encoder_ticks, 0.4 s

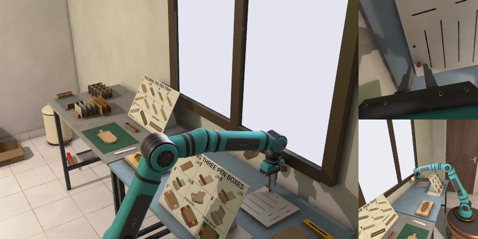R joints -6 21 83 0 76 -99, 859 78 60, 0 0 -100, -97 -25 0, 25. Base. Camera -23 -1205 1115, 29 85 -43, 94 -33 -2
1984,2288,2993,2045,2908,927,25,0,0,2048

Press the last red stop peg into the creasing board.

1984,2292,3012,2045,2886,921,25,0,0,2048
